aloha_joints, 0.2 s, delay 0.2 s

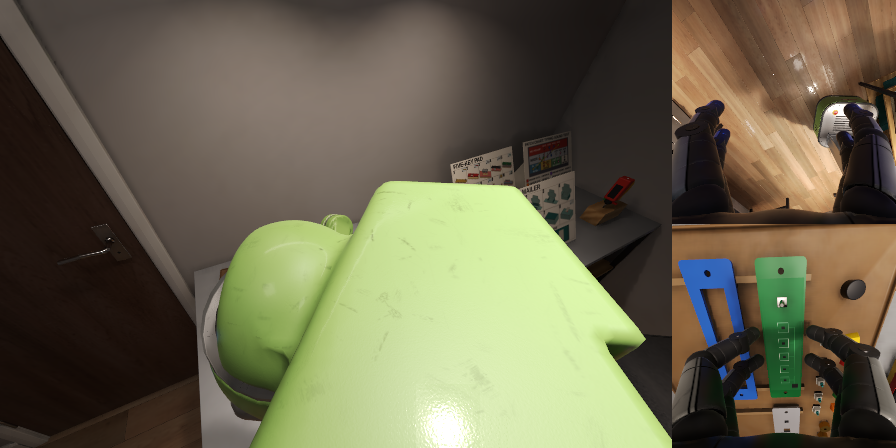R joints 89 -2 47 63 128 138 -71, 86 -635 49, 0 1 -100, -34 94 1, 50, tips 18 -34 146, 18 32 146, -18 33 146, -18 -33 146. L joints 43 21 41 56 107 162 154, 455 546 160, 0 0 -100, 0 -100 0, 126, tips 18 74 147, 18 -74 147, -18 -74 147, -18 74 147. Torso joints 721. Base. Head -85 40. Camera 39 -85 778, 7 -77 -64, -100 -9 0
[0.750, 0.362, 0.719, 0.972, 1.870, 2.835, 2.691, 1.00, 0.018, 0.074, 0.147, 0.018, -0.074, 0.147, -0.018, -0.074, 0.147, -0.018, 0.074, 0.147, 1.561, -0.036, 0.816, 1.091, 2.232, 2.402, -1.244, 0.40, 0.018, -0.034, 0.146, 0.018, 0.032, 0.146, -0.018, 0.033, 0.146, -0.018, -0.033, 0.146, 0.721, 0.000, 0.000, 0.000, -1.484, 0.693]

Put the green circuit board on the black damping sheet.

[0.750, 0.362, 0.719, 0.972, 1.870, 2.836, 2.690, 1.00, 0.018, 0.074, 0.147, 0.018, -0.074, 0.147, -0.018, -0.074, 0.147, -0.018, 0.074, 0.147, 1.559, -0.021, 0.725, 1.110, 2.310, 2.289, -1.162, 0.45, 0.018, -0.037, 0.146, 0.018, 0.037, 0.146, -0.018, 0.037, 0.146, -0.018, -0.037, 0.147, 0.721, 0.000, 0.000, 0.000, -1.484, 0.693]
